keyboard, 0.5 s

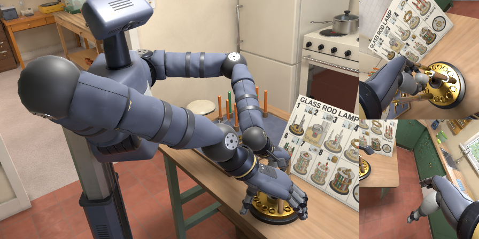R 142 552 541, 0 100 0, 100 0 -3, 96, tips 15 -12 123, 21 106 124, 4 106 125, -13 107 122, -28 104 102. L 247 756 892, -7 99 12, -88 0 -48, 15, tips 15 -25 124, 15 -66 125, 6 -45 63, -10 -43 56, -22 -42 51. Base. Camera 892, -5 49 87, 99 11 0

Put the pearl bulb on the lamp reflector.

L> f6 x15 thumb -1 1 0
